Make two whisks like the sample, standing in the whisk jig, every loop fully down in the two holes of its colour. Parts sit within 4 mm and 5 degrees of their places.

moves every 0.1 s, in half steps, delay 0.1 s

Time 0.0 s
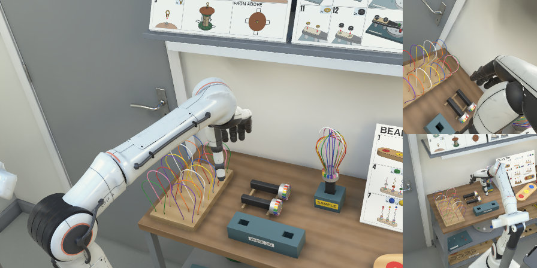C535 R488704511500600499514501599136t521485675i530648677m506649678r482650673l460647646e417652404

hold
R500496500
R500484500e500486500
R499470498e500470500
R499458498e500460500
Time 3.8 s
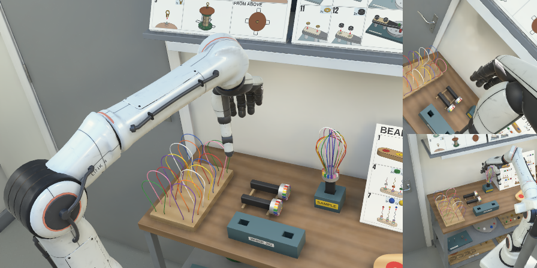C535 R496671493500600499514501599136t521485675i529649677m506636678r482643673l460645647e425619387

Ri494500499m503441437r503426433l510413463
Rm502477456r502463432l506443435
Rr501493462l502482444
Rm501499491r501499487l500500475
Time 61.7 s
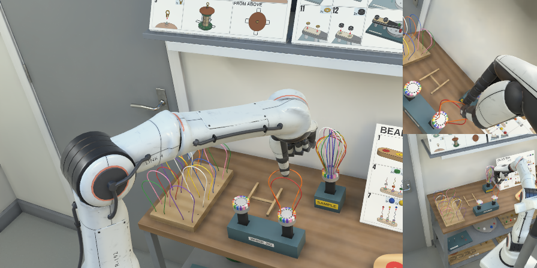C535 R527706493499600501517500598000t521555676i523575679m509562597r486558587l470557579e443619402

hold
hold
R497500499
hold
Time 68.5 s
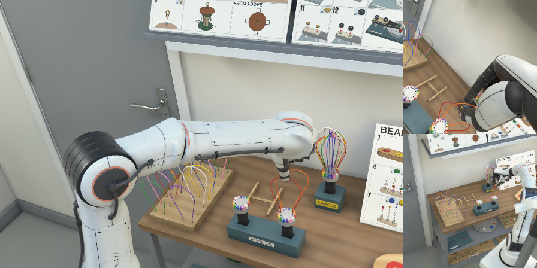C535 R527711495499599513515488598003t521548677i522584678m509561603r486558591l469556582e443619402

Rr500499502
Rm500500501l500500501
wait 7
R504498500499498503500
R511496498497494507500
R515496498495492510500
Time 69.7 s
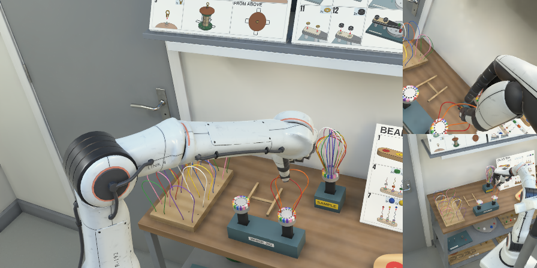C535 R527711495499599513515488598002t521549677i522584678m509562605r486557594l470556585e444619402

R515496498493492511500
R515494498492492510500
R513494499494492509500
R512494497495494510500
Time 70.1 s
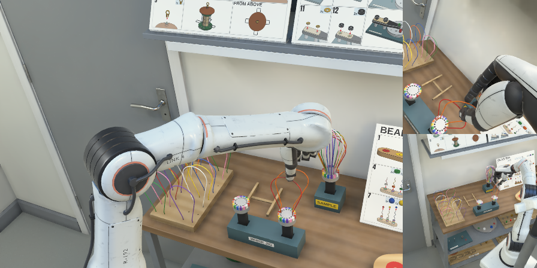C535 R530710494491599507509494599002t521549677i522584678m509562605r486557594l470556585e452621406

R514496496495494510500
R512496497494492509500
R511496498495494508500
hold
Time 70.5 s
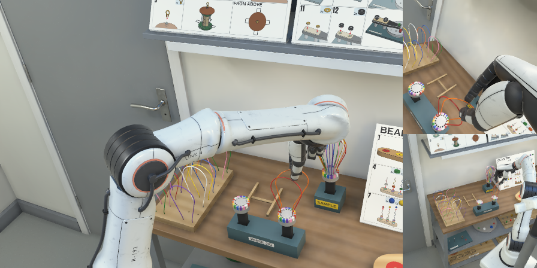C535 R533709494483599502504499600002t521549677i522584678m509562605r486557594l470556585e459623410

hold
hold
Rt500505500i501495500
hold
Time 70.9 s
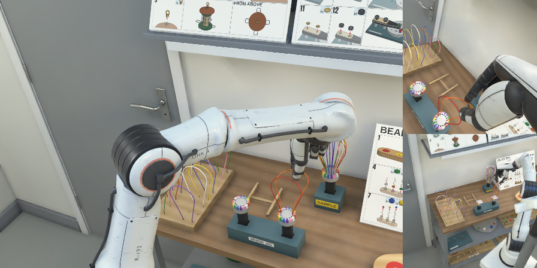C535 R533709494481598501503499600002t521549677i522584678m509562605r486557594l470556585e461624410

Rt500505500i501494500
Rt500505500i501494500
Rt500505500i501494500
Rt500503500i500497500
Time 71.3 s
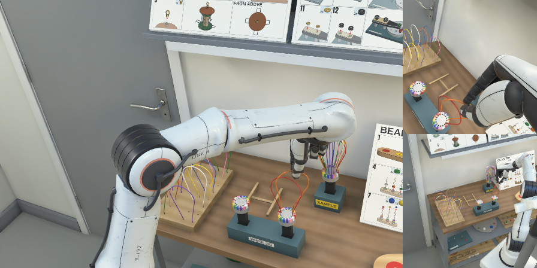C535 R533709494481598501503499600000t522556677i523577679m509562605r486557594l470556585e461624410

Rt500502499i500497498m500500498r500500499l501500499
Rm500500497r500501497l501500497
Rm500500496
Rr500501497l500501497
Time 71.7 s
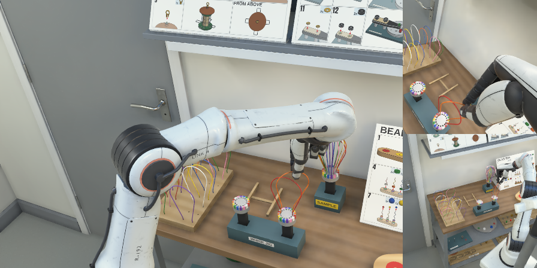C535 R533709494481598501503499600000t521553677i524573678m509562603r486557591l470556583e461624410

hold
hold
R499496498
R500494500500498500500
R498490501
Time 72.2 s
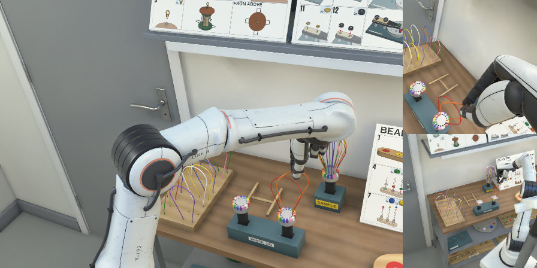C535 R533709494481598501503499600000t521553677i524572678m509562601r486558589l470557581e461624410

R497488499t501505498i500502500m500500499r500500499
R499486498
R499486498
R499490498
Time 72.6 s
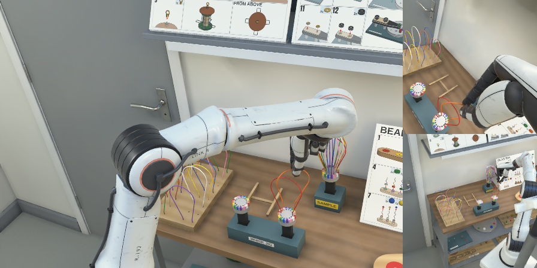C535 R534706494482598501502499600000t521553677i524572678m509562600r486558589l470557580e461624410

R497494499
R497496499
hold
hold
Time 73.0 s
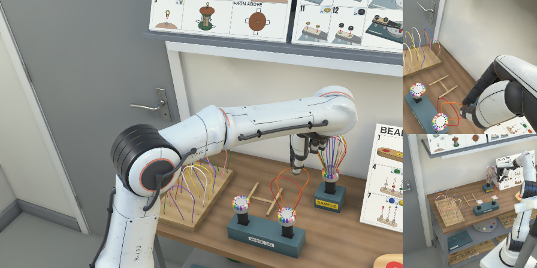C535 R533705494481598501502499600000t521553677i524572678m509562600r486558589l470557580e460624410

hold
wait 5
R496498498499502498500
R494498499498504497500
R487498498500506496500
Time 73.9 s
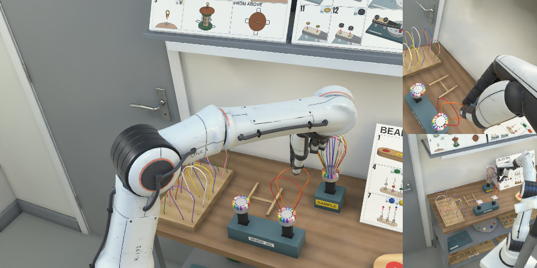C535 R533705494482598501503500600000t521553677i524572678m509562600r486558589l470557580e460624410

R485498498500508493500
R483498496499510491500
R482498497498510489500
R482498497498510489500
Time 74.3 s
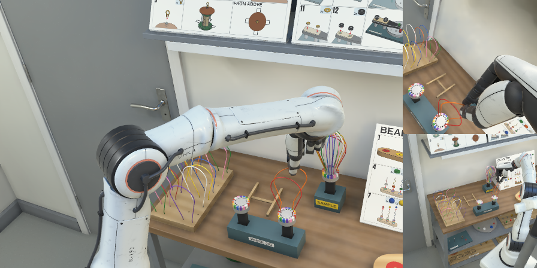C535 R531705494486599501508500600000t521553677i524572678m509562600r486558589l470557580e454622408

R482498497498510489500
R483500499498510489500
R485500498499508491500
R487500498499506494500
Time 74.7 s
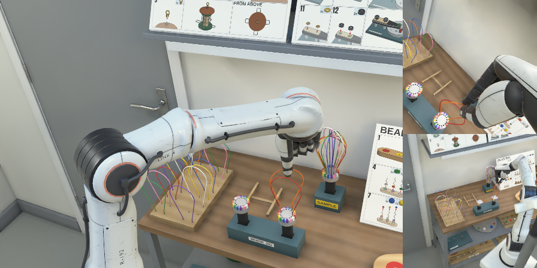C535 R528706493494600500517501599000t521553677i524572678m509562600r486558589l470557580e446620404

R492500498498504497500
hold
hold
hold
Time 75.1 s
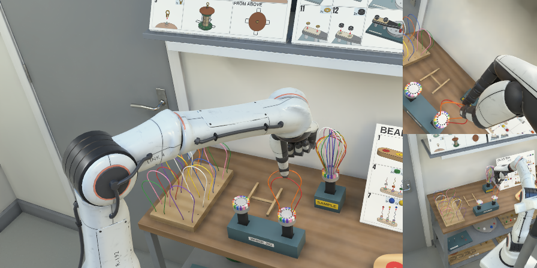C535 R526706493497600499520501598000t521553677i524572678m509562600r486558589l470557580e443619402

hold
hold
hold
hold
hold
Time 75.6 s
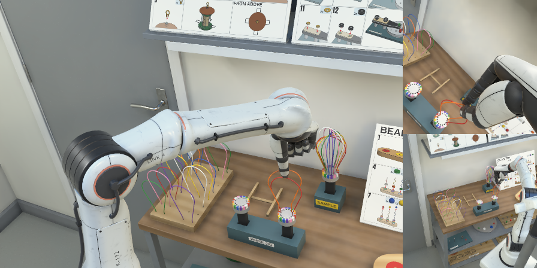C535 R526706493497600499520501598000t521553677i524572678m509562600r486558589l470557580e443619402

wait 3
R500500500
hold
hold
R501500497
hold
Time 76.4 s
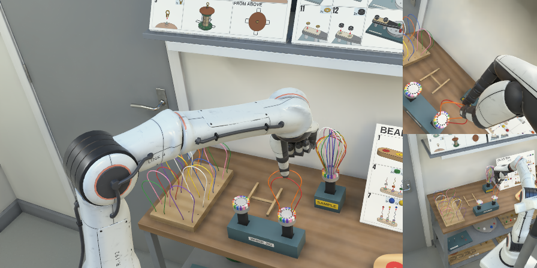C535 R527706493497600499520501598000t521553677i524572678m509562600r486558589l470557580e444619402

R502500499
R500500500
R500500500
R499500498
